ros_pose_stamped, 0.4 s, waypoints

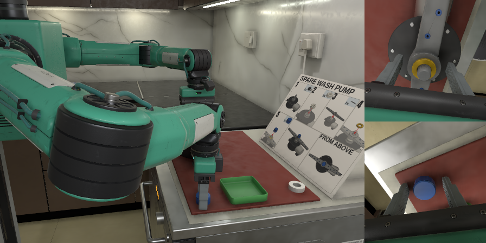R 502 -300 22, 0 0 -100, 26 97 0, 60. L 571 0 120, 0 0 -100, -100 5 0, 76. Base. Camera 298 -899 425, 23 92 -31, 97 -24 1
right_pose: {position: {x: 0.5018, y: -0.3001, z: 0.0224}, orientation: {x: -0.130, y: -0.992, z: 0.000, w: 0.001}}
right_gripper: {position: 0.0595}
left_pose: {position: {x: 0.5707, y: -0.0004, z: 0.1196}, orientation: {x: -0.691, y: 0.723, z: 0.001, w: 0.000}}
left_gripper: {position: 0.0761}
base: {forward: 0.0000, left: 0.0000, turn_left: 0.000}

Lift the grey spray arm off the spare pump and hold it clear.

left_pose: {position: {x: 0.5708, y: -0.0005, z: 0.1197}, orientation: {x: -0.691, y: 0.723, z: 0.001, w: 0.000}}
left_gripper: {position: 0.0361}
